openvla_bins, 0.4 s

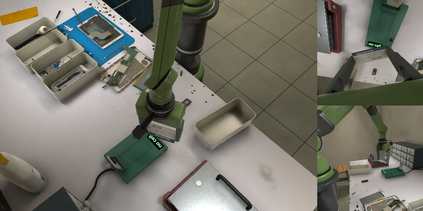R 6 69 737, 1 52 85, -93 -30 20, 87. Camera 1533, -2 -52 -85

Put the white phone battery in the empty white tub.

171 115 133 128 98 80 200
